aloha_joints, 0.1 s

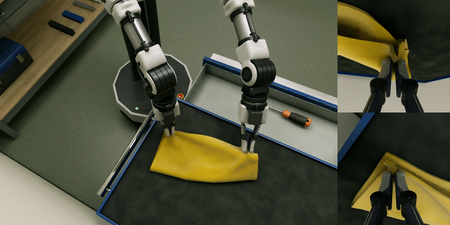R joints 116 -20 54 5 -49 16, 736 -52 1001, 23 -1 -97, 1 100 -1, 3. L joints 106 -5 35 19 -35 -29, 873 147 1039, 58 -22 -78, 37 93 1, 5. Torso joints 700. Camera 1087 -117 1766, -47 9 -88, 28 96 -5
[1.856, -0.084, 0.618, 0.339, -0.609, -0.508, 0.05, 2.028, -0.343, 0.938, 0.092, -0.847, 0.278, 0.03, 0.700]

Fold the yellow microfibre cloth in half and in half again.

[1.836, -0.081, 0.626, 0.353, -0.581, -0.528, 0.04, 2.016, -0.344, 0.941, 0.088, -0.830, 0.283, 0.00, 0.700]
